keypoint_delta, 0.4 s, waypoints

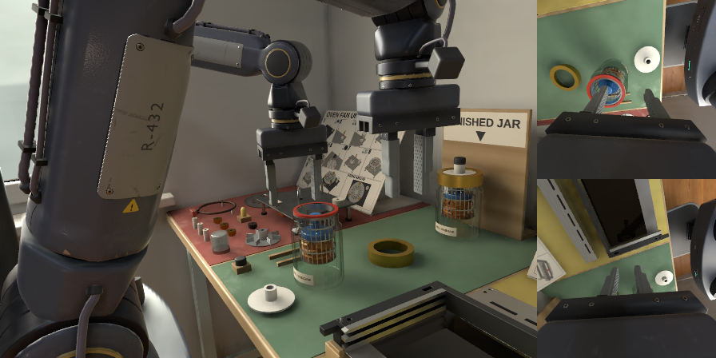R 164 136 471, 0 100 0, -98 0 -18, 28. L 30 188 650, -1 100 4, -98 0 -20, 65. Camera 368, -2 23 97, 100 9 0

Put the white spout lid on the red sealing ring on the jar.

R500500500500500500500500500 L455503471545501466456498526
